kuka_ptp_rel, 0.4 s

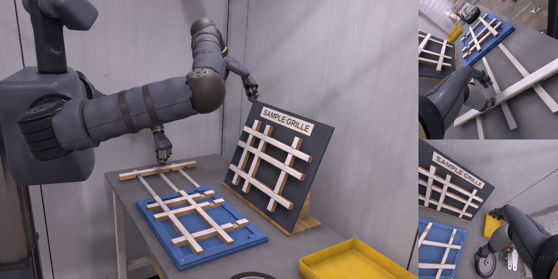R joints 105 14 -73 89 -111 100 -110, 554 12 492, 0 0 -100, 100 0 0, 96, tips 15 -12 123, 21 106 124, 4 106 125, -13 107 122, -28 104 102. L joints 22 67 -33 49 116 -82 -114, 394 575 58, 1 -1 -100, -24 97 -1, 30, tips 15 -24 124, 24 -69 126, 6 -69 126, -10 -40 66, -22 -39 60. Torso joints 848. Camera 209 -969 712, 25 91 -33, 97 -26 3

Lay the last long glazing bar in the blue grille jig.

R: PTP_REL {A1 0.04, A2 -0.09, A3 -0.01, A4 0.00, A5 0.00, A6 0.05, A7 0.07}
L: PTP_REL {A1 2.71, A2 -2.27, A3 -0.43, A4 -6.09, A5 -1.98, A6 -2.05, A7 -3.39}
L: GRIP(29.7)
